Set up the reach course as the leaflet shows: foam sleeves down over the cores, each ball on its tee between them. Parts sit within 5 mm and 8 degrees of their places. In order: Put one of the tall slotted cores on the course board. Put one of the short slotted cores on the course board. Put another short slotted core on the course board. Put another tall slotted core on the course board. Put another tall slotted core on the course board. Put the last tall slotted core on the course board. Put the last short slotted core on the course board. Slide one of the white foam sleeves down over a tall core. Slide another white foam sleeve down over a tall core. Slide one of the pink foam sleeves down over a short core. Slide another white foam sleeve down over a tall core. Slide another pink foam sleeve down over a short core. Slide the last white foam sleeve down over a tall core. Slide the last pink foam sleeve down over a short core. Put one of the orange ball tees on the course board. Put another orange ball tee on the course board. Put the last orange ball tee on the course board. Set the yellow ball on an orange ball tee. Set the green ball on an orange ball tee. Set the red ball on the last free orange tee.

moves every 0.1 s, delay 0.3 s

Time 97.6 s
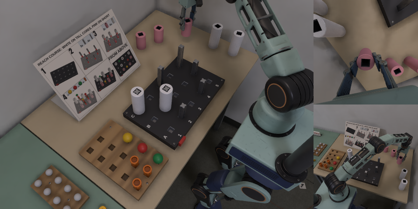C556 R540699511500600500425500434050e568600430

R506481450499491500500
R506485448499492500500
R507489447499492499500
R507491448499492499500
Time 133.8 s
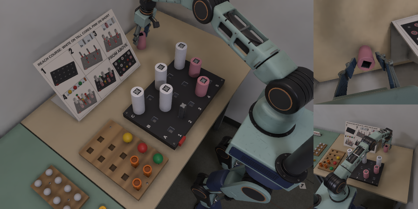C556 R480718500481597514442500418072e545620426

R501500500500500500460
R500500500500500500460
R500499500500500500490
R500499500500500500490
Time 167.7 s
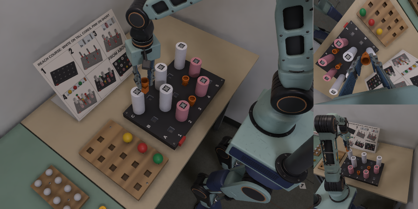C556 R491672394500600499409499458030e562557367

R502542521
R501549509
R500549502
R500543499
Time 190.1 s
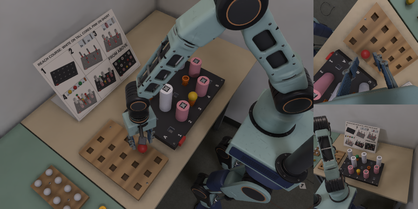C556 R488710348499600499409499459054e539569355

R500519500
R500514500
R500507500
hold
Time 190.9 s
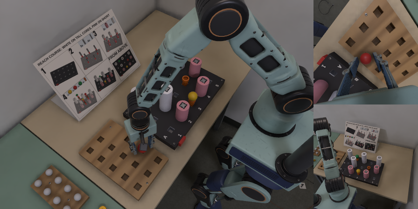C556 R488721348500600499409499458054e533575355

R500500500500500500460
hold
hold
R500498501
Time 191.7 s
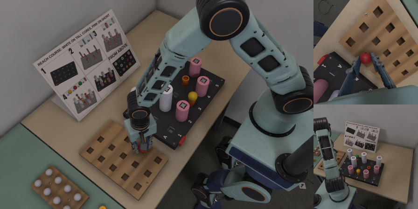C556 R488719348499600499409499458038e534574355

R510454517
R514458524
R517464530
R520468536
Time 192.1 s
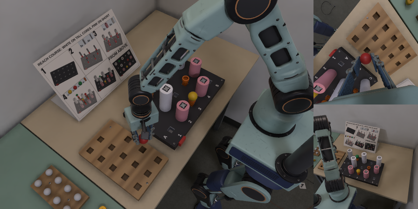C556 R490701352499600499409499458038e548563357

R522473539
R523477541
R523481542
R524485543
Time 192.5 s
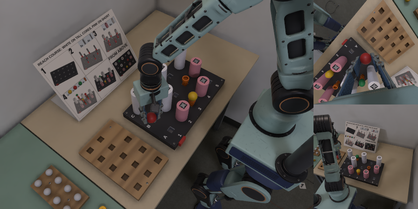C556 R499686368499600499409499458038e563555362

R524488544
R525491545
R526495545
R526498545
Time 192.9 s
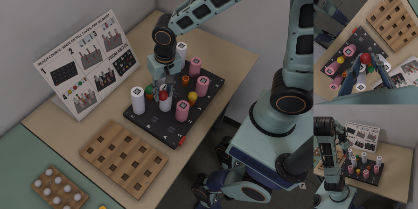C556 R510679387499600499409499458038e574552364

R525501545
R524505545501501499500
R525511545
R523517542
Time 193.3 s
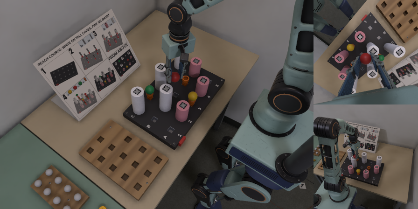C556 R521678406499600499409499458038e577552368

R521526538
R517534531
R510539518
R503538506
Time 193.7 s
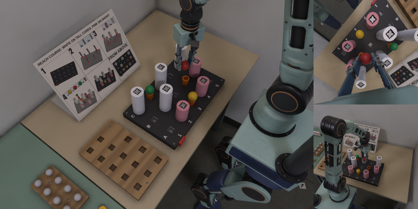C556 R531686425500600499409499458038e573555377

R500530501
R500519500
R500509499
R500504499
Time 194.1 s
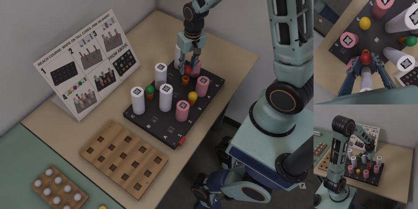C556 R534702430500600499409500458038e566561388

hold
hold
hold
R499503500
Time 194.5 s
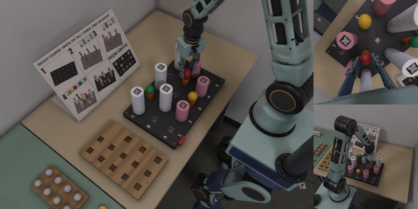C556 R534704430500600500409500458038e564562389

R499506499
R499508499
R500507500
R500505500
R500503500500500500514
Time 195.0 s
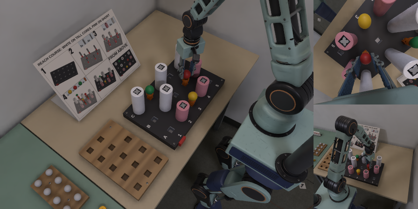C556 R534706430500600500409500459038e563563390

R500502500500500500512
hold
hold
R500498500
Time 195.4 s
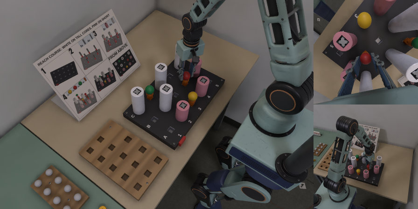C556 R534708429500600500409500458047e562564391

R500488500
R500476500
R501462499
R501451499500499500500
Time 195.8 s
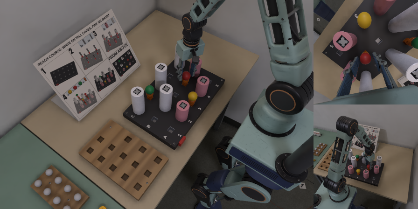C556 R534706430500600500409500458050e564563390

R501448499500497500500
R502452497500494499540
R505463494499489499540
R509474490499484500540
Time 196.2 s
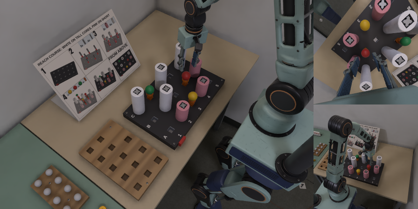C556 R534686429499600500410499457050e573555379

R512479486500482500540
R515481482500482499540
R517487480500483499540
R516494482499486500534
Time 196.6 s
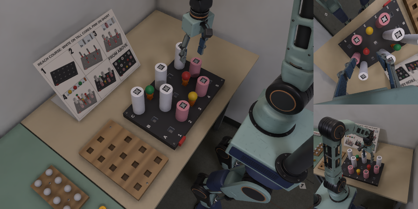C556 R538673425499600500421499438091e583551369

R509503489499492500500
R503510496
R499509500
R499504500
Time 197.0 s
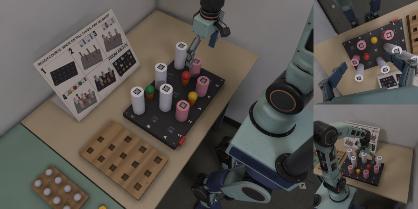C556 R544670418499600500435499424138e590549362

R500501500
hold
hold
hold
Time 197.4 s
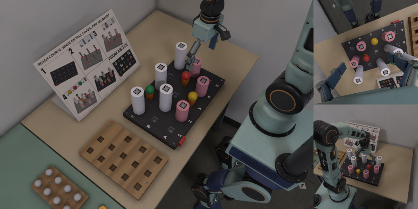C556 R544672418500600500436500424138e589549363

hold
hold
hold
hold
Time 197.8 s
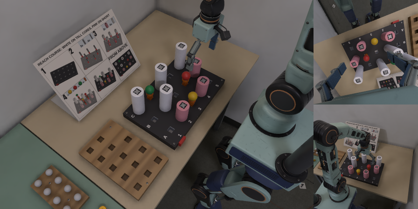C556 R544672418500600500435500424138e589549364

hold
hold
hold
hold
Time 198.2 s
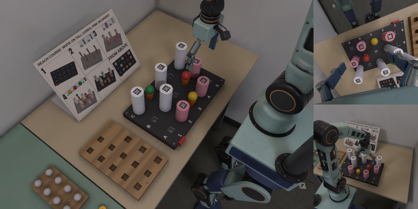C556 R544672418500600500435500424138e589549364

done
